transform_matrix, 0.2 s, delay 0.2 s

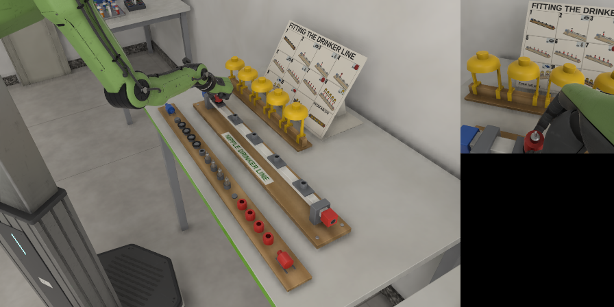R 564 -242 99, 32 34 -88, 73 -68 0, 12, tips 15 28 124, 15 65 125, 7 45 63, -11 43 56. Base. Camera -457 -821 786, 68 37 -63, 43 -90 -7
matrix: 0.600 0.735 0.317 0.564 0.650 -0.678 0.343 -0.242 0.467 0.001 -0.884 0.099; gripper: 0.012; thumb: 0.015 0.028 0.124; index: 0.015 0.065 0.125; middle: 0.007 0.045 0.063; ring: -0.011 0.043 0.056
base: 0.000 0.000 0.000

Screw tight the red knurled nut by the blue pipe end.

matrix: 0.599 0.735 0.317 0.564 0.649 -0.678 0.344 -0.242 0.468 0.000 -0.884 0.099; gripper: 0.018; thumb: 0.014 0.025 0.124; index: 0.015 0.069 0.125; middle: 0.007 0.044 0.063
